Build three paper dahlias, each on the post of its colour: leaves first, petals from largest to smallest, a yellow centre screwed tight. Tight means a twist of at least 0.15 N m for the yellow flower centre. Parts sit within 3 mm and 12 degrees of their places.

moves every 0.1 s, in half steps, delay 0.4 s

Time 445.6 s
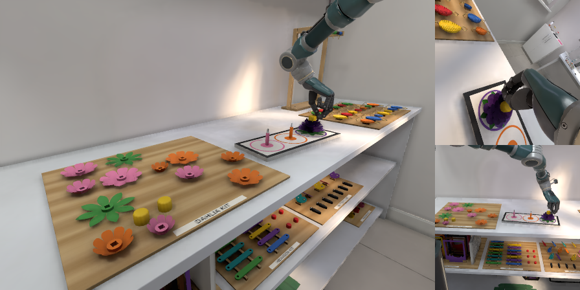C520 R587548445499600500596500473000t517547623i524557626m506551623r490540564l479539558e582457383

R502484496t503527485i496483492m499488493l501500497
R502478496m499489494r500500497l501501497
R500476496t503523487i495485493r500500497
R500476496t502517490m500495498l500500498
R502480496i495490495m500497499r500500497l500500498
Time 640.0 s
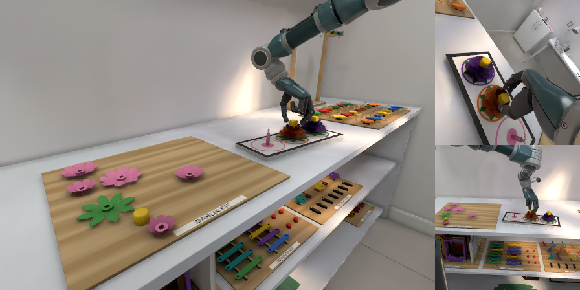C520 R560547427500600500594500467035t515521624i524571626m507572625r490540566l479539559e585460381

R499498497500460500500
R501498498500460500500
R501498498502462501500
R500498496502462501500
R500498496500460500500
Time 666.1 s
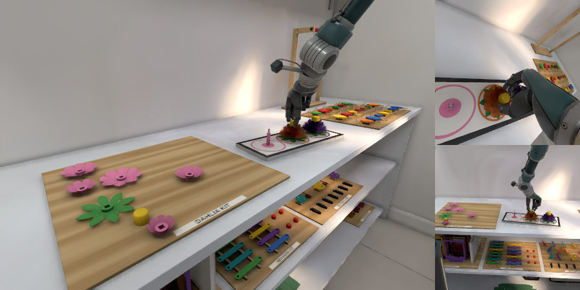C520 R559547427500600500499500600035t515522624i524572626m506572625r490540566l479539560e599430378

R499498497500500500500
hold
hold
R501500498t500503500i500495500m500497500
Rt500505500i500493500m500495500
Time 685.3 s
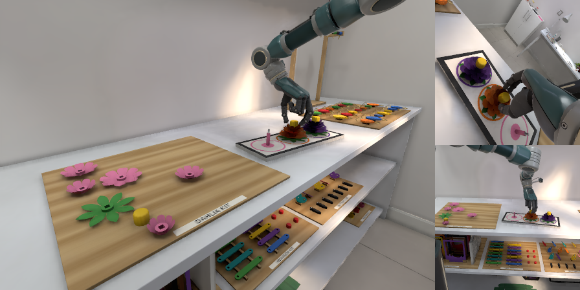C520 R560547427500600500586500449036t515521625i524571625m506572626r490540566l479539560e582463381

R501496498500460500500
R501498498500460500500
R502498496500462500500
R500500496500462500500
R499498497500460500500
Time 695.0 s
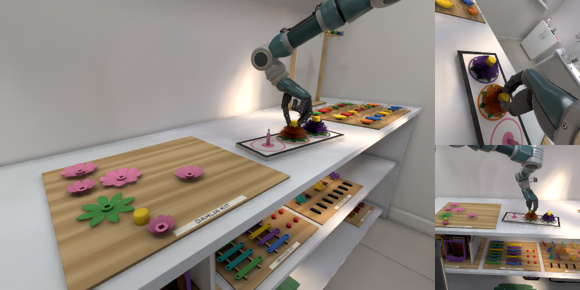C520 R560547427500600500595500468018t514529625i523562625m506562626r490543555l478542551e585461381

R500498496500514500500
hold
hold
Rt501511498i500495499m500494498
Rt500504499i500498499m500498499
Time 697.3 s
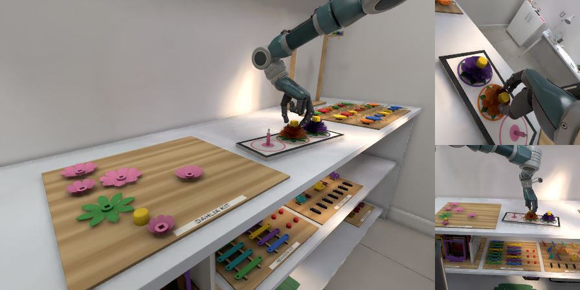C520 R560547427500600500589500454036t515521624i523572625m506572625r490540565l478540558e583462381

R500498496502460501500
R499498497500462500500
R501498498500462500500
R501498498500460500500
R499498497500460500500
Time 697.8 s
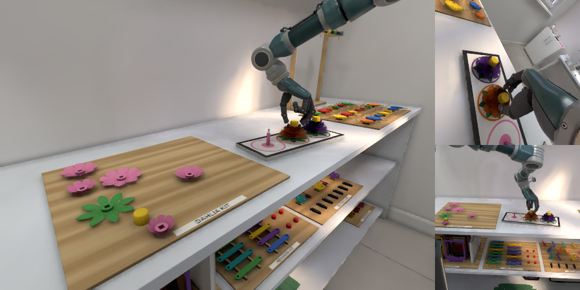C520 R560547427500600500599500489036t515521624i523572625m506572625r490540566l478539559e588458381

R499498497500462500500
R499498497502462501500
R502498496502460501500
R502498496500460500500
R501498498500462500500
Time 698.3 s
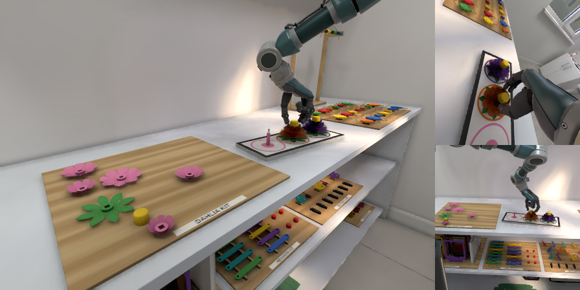C520 R560547427500600500598500522036t515521624i523572625m506572625r490540566l478539559e591454380

R499498497500462500500
R499498497500460500500
R502498496500460500500
R500498496499462502500
R501498498499462502500
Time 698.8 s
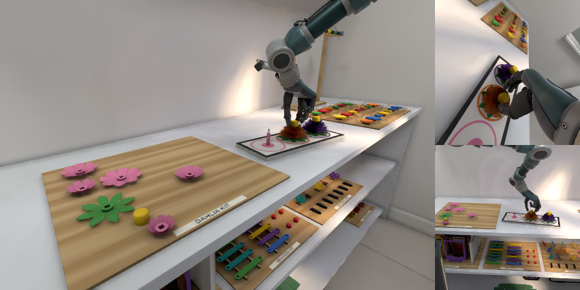C520 R560547427500600500581500558036t515521624i523572625m506572625r490540566l478539559e595446379

R501498498502460501500
R499498497502460501500
R499498497500462500500
R502500496500462500500
R500498496500460500500
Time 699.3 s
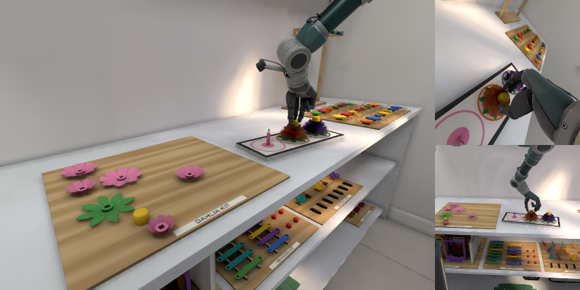C520 R560547427500600499558500581036t515521624i523572625m506572625r490540566l478539559e597440379

R499498497500460500500
R501500498502462501500
R501500498501462503500
R499500497500460500500
R499500497500462500500
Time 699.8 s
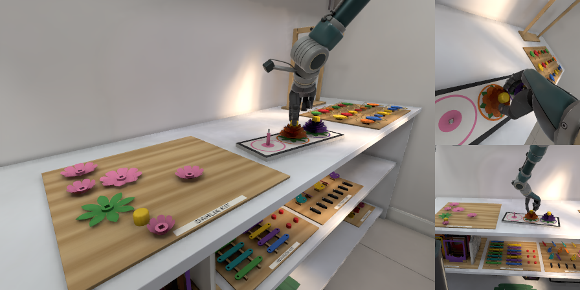C520 R560547427501600500521500598036t515521624i523572625m506572625r490540566l478539559e599432378

R500498496500472500500
R501498498500484500500
R499498497500492500500
hold
hold
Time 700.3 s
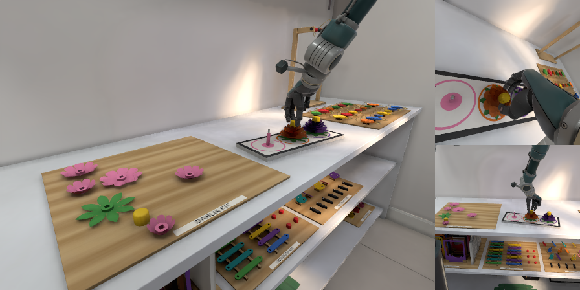C520 R560547427500600500488500599036t515521624i523572625m506572625r490540566l478539559e599428378

hold
R501500498t500505500i500496500m500496500
hold
R501498498i500496500m500496500
Rt500504500i500496500m500496500
Ri500496500m501496500
Rt500503500i500496500m501496500
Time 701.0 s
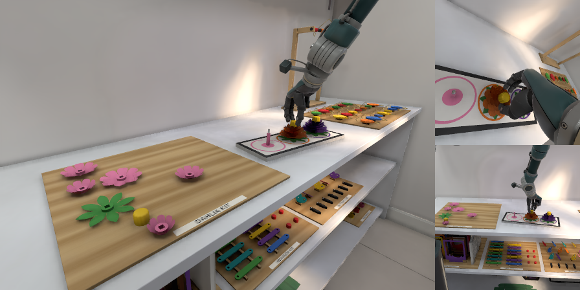C520 R560547427500600500484500599034t515522624i523571625m506571625r490540566l478539559e599428378

Rt500499500i500496500m500495500
Ri500496500m500495500
Rt500501500i500501500m500499500
Rt501509498i500499499m500498498r500500499l501501499
Rt501516496i499496498m499496497r500500497l501501498
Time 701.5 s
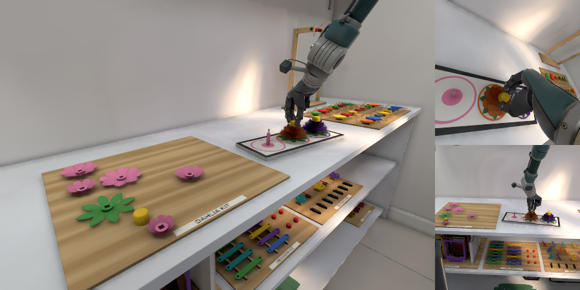C520 R560547427500600500484500599022t515527624i524564625m507564625r490540566l478539559e599428378

Rt501518495i499492498m499493497l501501497
Rr500500497
Rm500492497r500500497l500500498
Rl500500498
Rt501511497i499495498m500495498r500500497l500500498
R501498498502502501500r499500497l500501498
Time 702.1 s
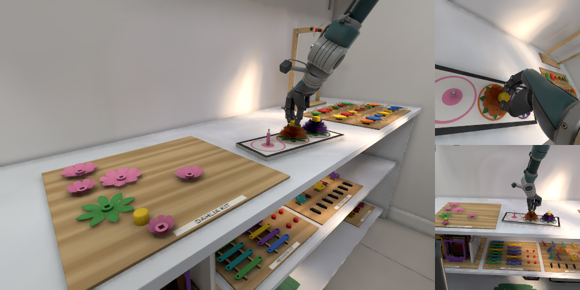C520 R560547426500600500484500599018t515529624i524562625m506563625r491540563l479540557e599428378

R501498498502506501500l500501498
R501498498500514500500r500501497l500501498
R500498500500522500500
R501498498500528500500r500501498l500501498
R501498498500530500500
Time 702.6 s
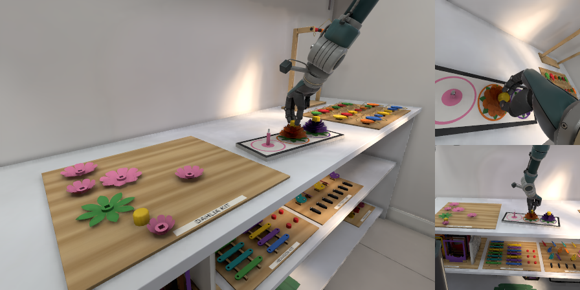C520 R560547427500600500485500599019t515529624i524562625m506563625r490540559l479540554e599428377

R502498496500530500500
R502498496500530500500r500502499
R499498497500530500500
R499498497500530500500
R499498497500530500500
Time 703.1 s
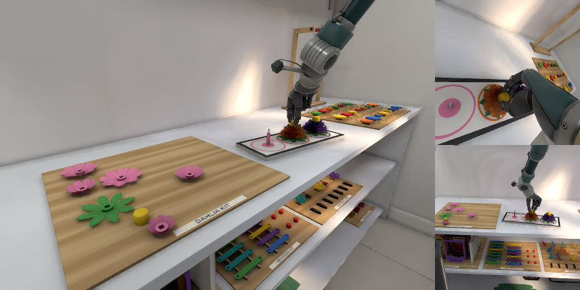C520 R560547427500600500510500599019t515529624i524562625m506563625r490541557l478542551e599431378

R500498496500530500500
R502498496500530500500
R501498498501530498500
R499498497501530498500
R501498498500530500500
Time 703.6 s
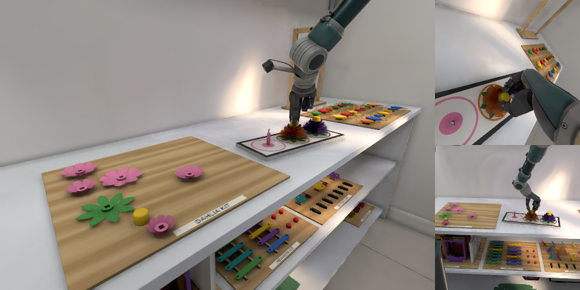C520 R560547427500600500538500593019t514529624i524562625m506563625r490543556l478542551e598435378

R501498498500530500500
R502498496500530500500
R502498496500530500500t504511497
R502498496500530500500
R499498497500524500500
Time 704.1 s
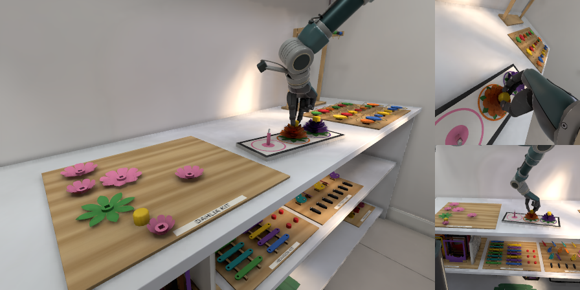C520 R560547427500600500559500580019t514529624i524562625m506563625r490543556l478542551e597440379

R499498497500518500500t503512497m500494498
R499498497500512500500
R499498497500510500500t504513497i499494499m500493498
R499498497500510500500t504515496i499493498m500492497
R499498497500510500500i498492498m500491497
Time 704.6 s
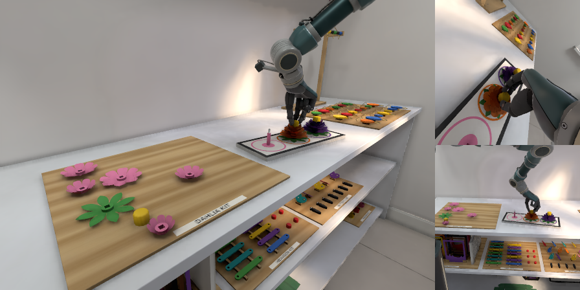C520 R560547427500600500578500562019t514529624i524562625m506564625r490543556l478542551e596445379

R501498498500510500500
R499498497500510500500
R499498497502510501500
R499500497502510501500
R502500496500510500500e492504503
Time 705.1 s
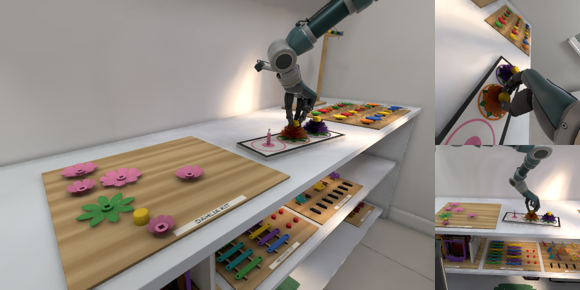C520 R560547427500600500584500555018t514530624i523562625m507563625r490543556l478542551e595447379

R501498498500498500500
hold
hold
hold
hold
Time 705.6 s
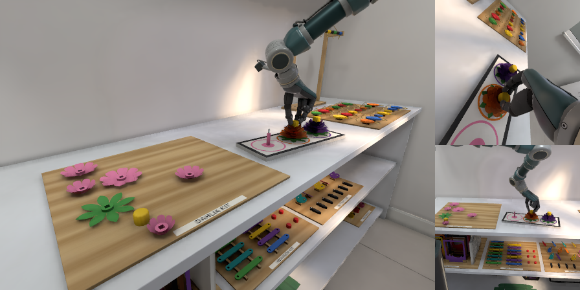C520 R560547427500600500587500550018t514529624i523562625m507563625r490543556l478542551e594448380

Rt504519494i499491497m499491496
R500500496t505528489i498486495m499486494
R500502496t505530488i498485494m499485493
R501504498t506531487i498484494m499484493
R501506498
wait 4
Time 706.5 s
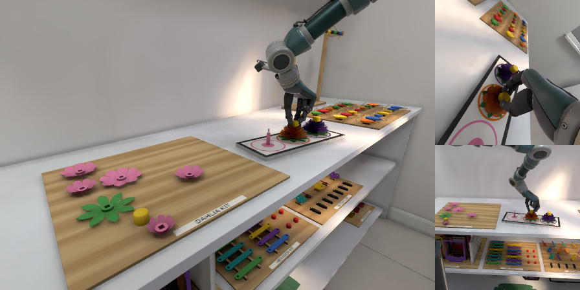C520 R560547427500600500586500551017t515530624i524561625m506562625r490543556l478542551e594448380

R501504498500502500500
R501502498500506500500
R499504497500510500500
R500504496500512500500
R502502496500514500500
R501504498500514500500
R500504496500516500500
R500502496500516500500
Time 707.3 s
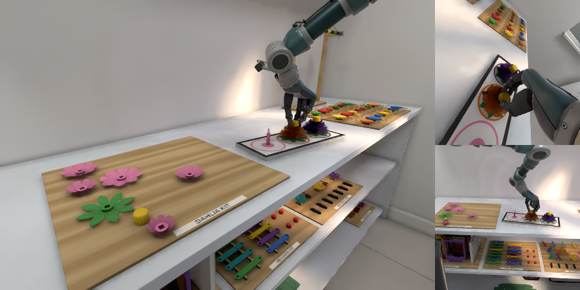C520 R560547427500600500588500547017t515530624i524561625m506562625r490543556l478542551e593449380

R502504496500514500500
R502504496500514500500
R502502496500516500500
R502504496500516500500
R502504496500514500500
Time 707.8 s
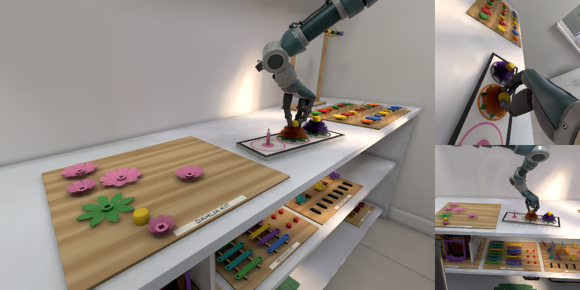C520 R560547427500600501593500536017t515530624i525561625m506562625r490543556l478542551e592451380

R502504496500514500500
R502504496500512500500
R502502496500508500500
hold
Ri496484494
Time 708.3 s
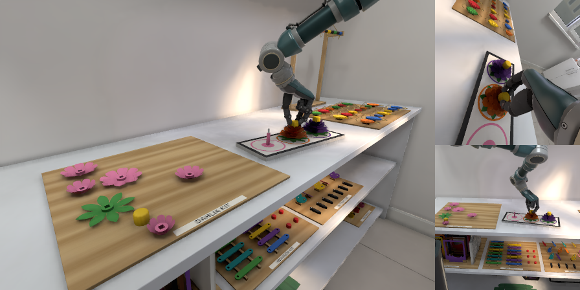C520 R560547427500600501597500524017t515530624i525561625m506562625r490543556l478542551e591453380

hold
hold
R501504494500502500500
R501504494500504500500
R501504494498508499500
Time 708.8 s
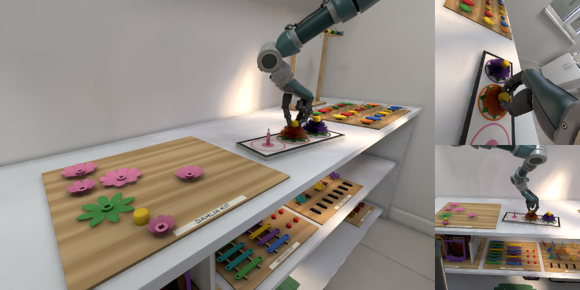C520 R560547427500600501598500519017t515530624i524561625m506562625r490543556l478542551e590454380

R501504494498512499500
R501504494500514500500
R501504494499516502500
R501504494499516502500
R501504494500516500500
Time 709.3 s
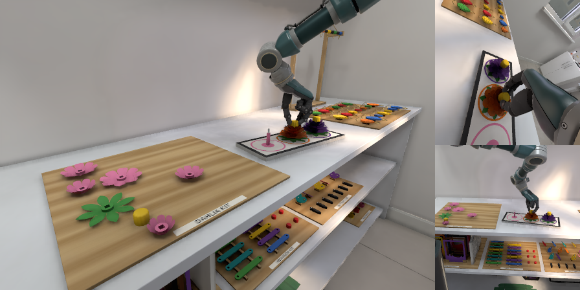C520 R560547427500600501599499515017t515530624i523562625m506562625r490543556l478542551e590455380

R501504494500516500500
R501504494500516500500
R501504494500516500500
R501504494498516499500
R501504494498514499500
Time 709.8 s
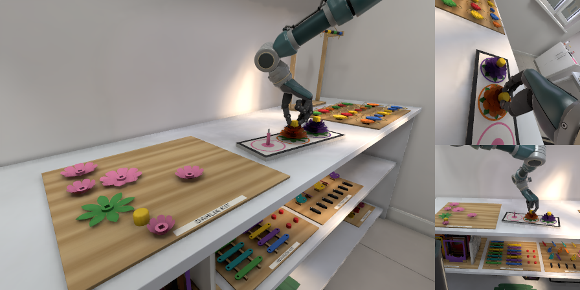C520 R560547427500600501600500503017t515530624i523562625m506562625r490543556l478542551e589456380

R501504494499510502500
R501504494499506502500
hold
R500504496500502500500
hold
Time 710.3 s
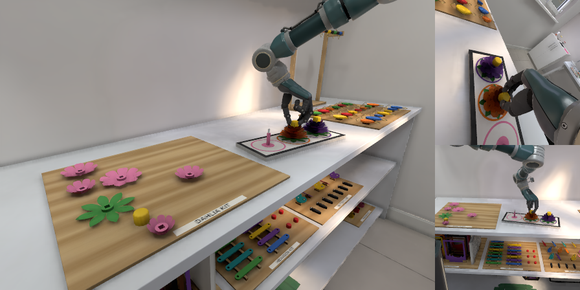C520 R560547427501600501599499489017t515530624i523562625m506562625r490543556l478542551e587458381

hold
R500504496500502500500t505531488m500485494
R501504494500504500500
R501504494500508500500
R501504494500512500500
R499504493500514500500
R499504493499514502500
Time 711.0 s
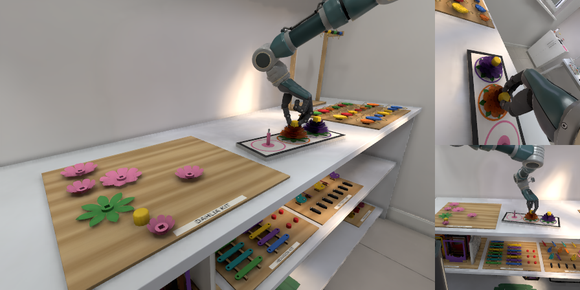C520 R560547427500600501599500487017t514530624i523562625m506562625r490543556l478542551e587458381

R500504496499516502500
R500504496500516500500t508532487
R499504493500516500500
R499504493500516500500
R499504493500516500500
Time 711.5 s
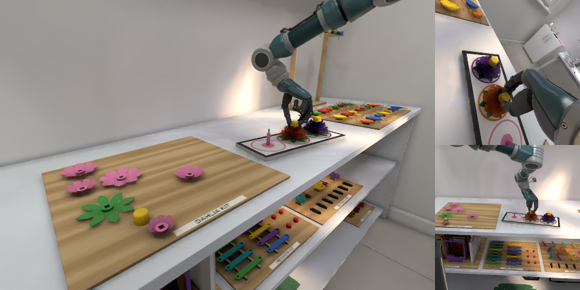C520 R560547426500600501597500478017t513530624i523561625m507563625r490543556l478542551e586459381

R498504495500516500500t510532486
R498504495499516502500
R498504495499516502500
R499504493500516500500
R499504493500516500500t511532487
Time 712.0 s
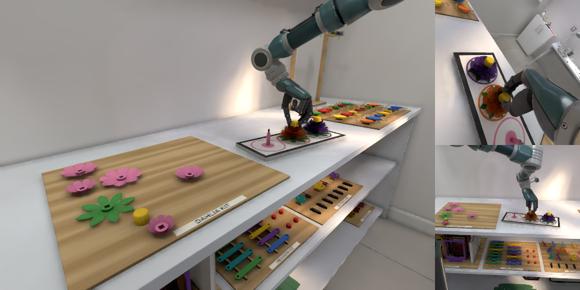C520 R560547426501600501593500464017t512530624i523561625m507563625r490543556l478542551e585461381

R498502495500514500500
R498504495500510500500
hold
R498504495499504502500
hold
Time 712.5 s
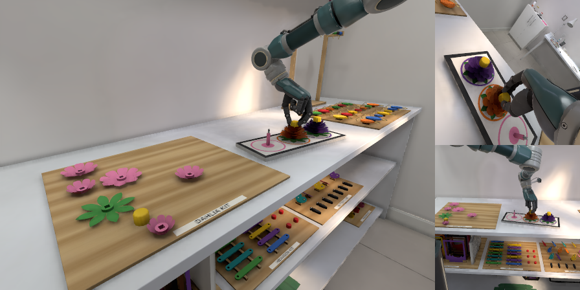C520 R560547426501600500587500451017t512530624i523561625m507563625r490543556l478542551e583463381

hold
hold
hold
hold
hold
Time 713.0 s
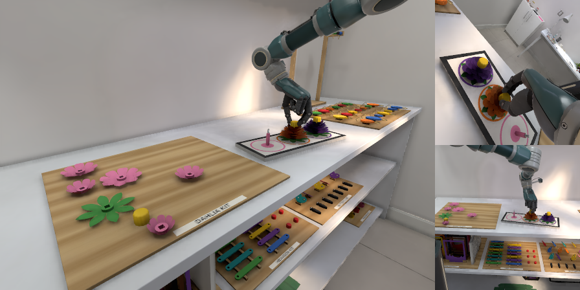C520 R560547426500600500585500448016t517530624i523560625m507563625r490543556l478542551e582463381

hold
R498502495t503520493i499491497m499490496
R498500495t500503499i500498499m500498499
Rt500499500i500501500m500501500
R498498495502500501500t500499500i499502500m500501500
R500498496502496501500t500499500i499502500m500502500
R500498496500488500500t500498500i499502500m500502500
R502498496500478500500t500493500i500507500m500507500r500498502l500499502
R500498496500470500500t499494500i501509500r500499504l501497503
R502496496500466500500t499497500m500504500r500497505l501498505
R499496497500464500500i501502500r500499506l500499503
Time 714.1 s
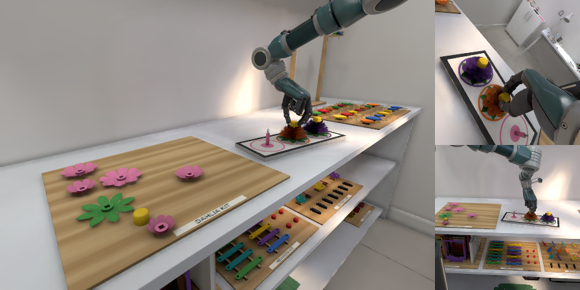C520 R560547426500600500586500449022t516527624i523563625m507565625r490543556l478542551e583463381

R501496498500464500500l500500502
R500500496500464500500r500500504l500500502
R502498496500464500500m499500500
R499498497502464501500r500500502l500500502
R499498497502464501500l500500502
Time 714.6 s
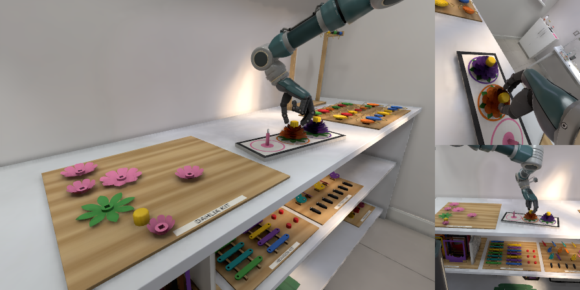C520 R560547426500600500596500474035t515522624i524572625m507571625r490540561l479539555e586460381

R499500497500464500500
R502500496500464500500
R502500496500466500500
R500498496500474500500
R499498497500484500500
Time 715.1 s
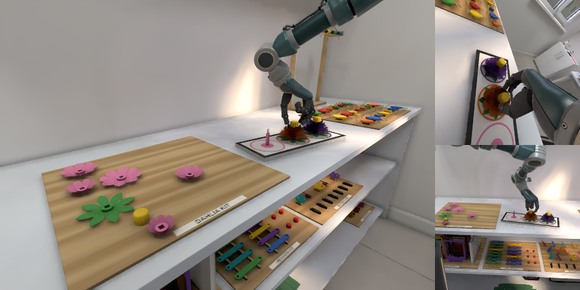C520 R560547426500600500599500511034t515522624i524571625m506571625r490540566l478539558e590455380

hold
hold
R502498496
hold
Rt500503500i500499501m500497500
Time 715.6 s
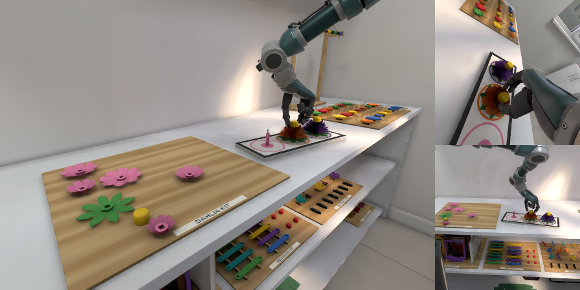C520 R559547425500600500594500534034t515522624i524571625m506571625r490540566l478539559e593452380

Rt500505500i500496501m500495500
Rm500495500
Rt500504500i500493500m500495500
Rt500504500i500493500m500495500
Rt500504500i500493500m500495500
Rt500499500i499498499m500495500
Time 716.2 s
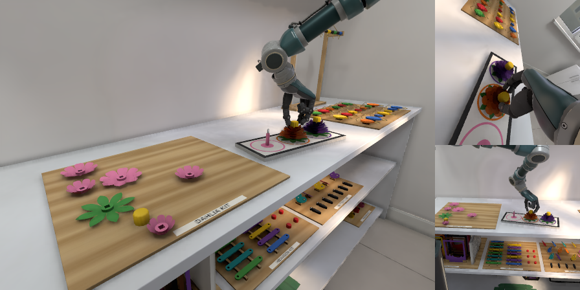C520 R560547425500600500594500533030t515525624i524570626m506569625r490540566l478539559e593451380

Rt500506499i499493498m500497499
Rt501519494i498488496m500492496r500500498l501500499
Rt503531488i498484494m500487493r500500497l501500497
Rt503533486i497483494m499486493
Rm499485493r500500497
